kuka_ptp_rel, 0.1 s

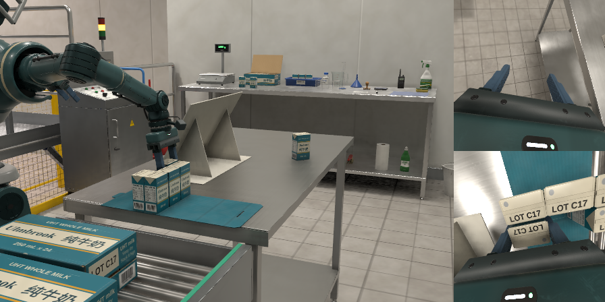R joints 63 109 -87 114 -103 65 91, 259 -557 83, 3 -18 -98, -99 -17 0, 63. L joints 61 48 -53 127 48 -91 -126, 488 169 230, 63 -11 -77, -17 -99 0, 78. Torso joints 498. Base. Camera -814 -1497 471, 81 55 -23, 56 -83 0

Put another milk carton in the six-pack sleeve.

R: PTP_REL {A1 -0.11, A2 -0.21, A3 -0.15, A4 -0.30, A5 0.15, A6 -0.18, A7 -0.34}
R: GRIP(58.9)
L: PTP_REL {A1 0.02, A2 -0.05, A3 -0.02, A4 -0.02, A5 -0.02, A6 -0.03, A7 0.01}
